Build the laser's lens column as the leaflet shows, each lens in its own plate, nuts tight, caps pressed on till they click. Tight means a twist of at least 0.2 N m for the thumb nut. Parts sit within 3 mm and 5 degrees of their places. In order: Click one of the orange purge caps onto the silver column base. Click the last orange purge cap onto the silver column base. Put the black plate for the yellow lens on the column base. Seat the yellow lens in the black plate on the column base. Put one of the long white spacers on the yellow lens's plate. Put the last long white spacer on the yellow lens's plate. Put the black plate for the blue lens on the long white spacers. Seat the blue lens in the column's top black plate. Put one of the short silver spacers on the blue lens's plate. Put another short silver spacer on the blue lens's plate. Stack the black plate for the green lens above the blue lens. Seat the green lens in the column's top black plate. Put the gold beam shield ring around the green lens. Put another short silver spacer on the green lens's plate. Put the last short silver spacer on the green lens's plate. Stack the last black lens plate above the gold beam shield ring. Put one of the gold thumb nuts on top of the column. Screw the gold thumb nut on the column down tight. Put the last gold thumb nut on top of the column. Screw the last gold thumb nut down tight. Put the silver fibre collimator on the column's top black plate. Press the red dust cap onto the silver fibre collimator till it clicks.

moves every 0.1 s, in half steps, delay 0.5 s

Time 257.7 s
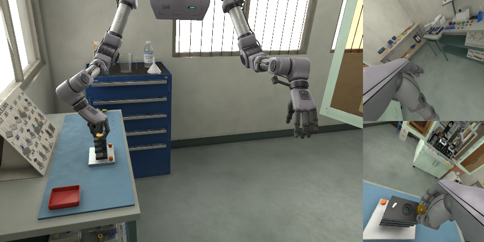C524 R416639523499600502592502461019t514529624i522564626m505561624r489540560l473537555e412570601 L605607486500600500499500600096t515512623i526395624m505394625r484394622l460398603e585564588

R503502501498606501500t503509498i500495499r500501499
R503502501498604501500t503508498m500499499l500501499
R504502500499604503500t503509498i499494498
R503502498499606503500
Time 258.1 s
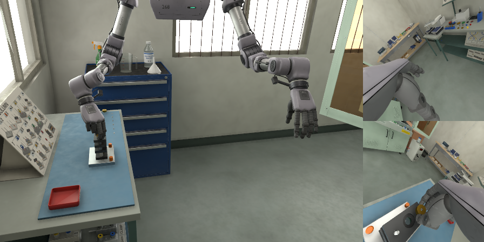C524 R416639523501600502538501408019t515529624i522564626m505561625r488542557l473539552e417574620 L605607486500600500499500600096t515512623i526395624m505394625r484394622l460398603e585564588

R503502498499606503500t502510498m500498500l500501500
R503500498499604503500t502513497i499493498m500497499
R502500496500606504500t503515496i499492498m500496499
R502502496502608503500
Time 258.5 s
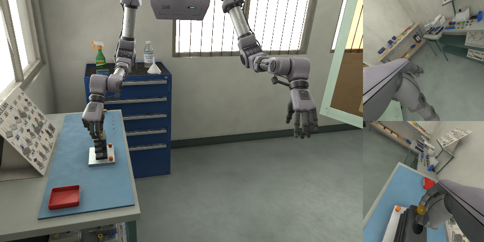C524 R416639523502600501473501404020t515528624i522564626m505562624r488543556l472539551e434578625 L605607486500600500499500600096t515512623i526395624m505394625r484394622l460398603e585564588

R501500497501608502500
R501500497501604502500t504514496i499493498
R501500497501604502500
R500500496503606501500t504513497i499494498m500498499
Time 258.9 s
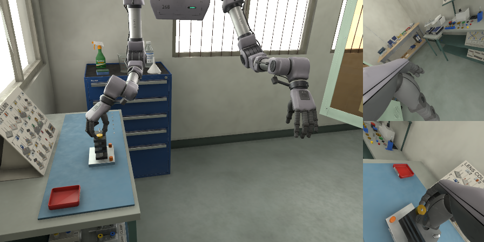C524 R416640523502600499414501450019t514528624i522564625m505561624r488543556l472540551e447578616 L605607486500600500499500600096t515512623i526395624m505394625r484394622l460398603e585564588

R500500496503606501500t504512497
R498498497503604501500
R497498499503606501500t504513497i499492498m500496499
R497498499503600501500t504515496m500495499
